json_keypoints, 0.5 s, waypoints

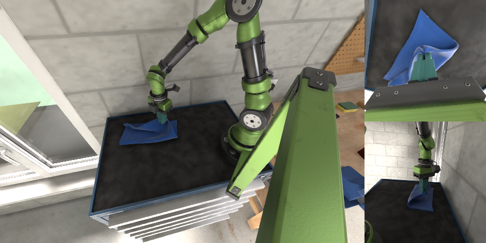R 347 86 75, 0 0 -100, -99 11 0, 4. Camera 23 432 547, 37 -59 -72, -85 -53 0
{"arm": {"points": [347.0, 85.8, 194.6, 359.1, 84.8, 74.6, 335.2, 87.3, 74.5]}}

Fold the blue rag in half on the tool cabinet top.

{"arm": {"points": [338.4, 47.3, 157.8, 348.8, 46.4, 37.8, 329.0, 48.5, 37.8]}}
